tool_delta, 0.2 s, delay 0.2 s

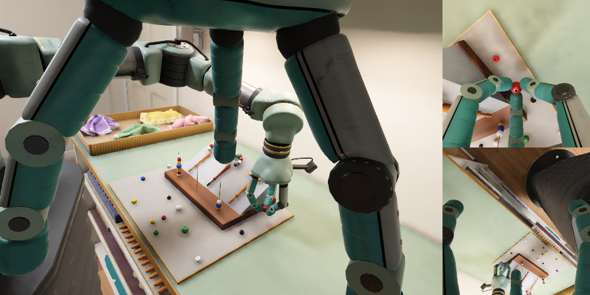R -3 88 115, 0 100 0, -79 0 62, 142, tips 0 -82 147, 71 41 147, -71 41 147. L 135 385 523, -1 100 3, 57 3 -82, 13, tips 0 14 146, 13 -7 146, -12 -7 147. Base. Camera 448, 3 41 91, 100 -7 0

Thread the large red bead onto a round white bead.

R500500500 L478484426500499475487t500498499i497502499m504502498 B500500500
